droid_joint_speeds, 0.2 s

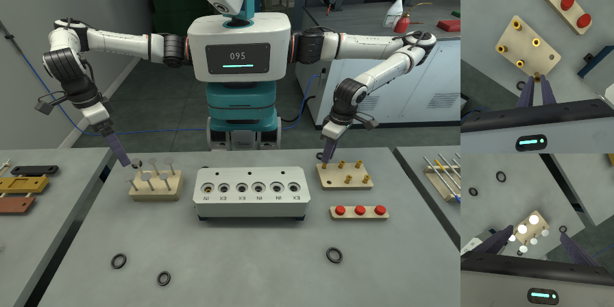R joints 135 64 -125 105 -71 92 -100, 419 -356 227, 0 0 -100, -71 -71 0, 128. L joints 96 84 -105 138 -96 83 -75, 293 317 77, 0 0 -100, 78 -63 0, 17. Torso joints 347. Base. Camera 861 58 664, -70 -11 -71, -9 99 -7

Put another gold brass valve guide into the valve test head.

[-0.01, 0.01, -0.01, 0.01, -0.01, -0.02, 0.00, 0.00, 0.52, -0.49, 0.06, -0.06, 0.53, 0.25, 0.38, 1.00, 0.008, 0.000, 0.000, 0.00]
